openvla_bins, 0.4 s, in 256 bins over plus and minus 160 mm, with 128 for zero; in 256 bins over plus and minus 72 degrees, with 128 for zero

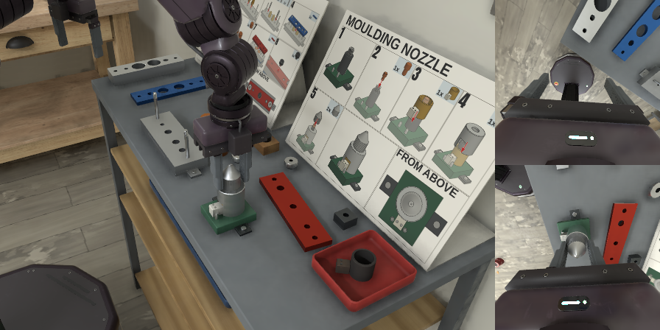R -28 22 836, -1 80 60, 89 -26 36, 38. L -401 -285 1168, -1 80 60, 85 33 -42, 110. Base. Camera 611, 1 -80 -60

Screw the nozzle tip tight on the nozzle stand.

128 128 128 128 128 128 63 128 128 128 128 128 128 255 128 128 128
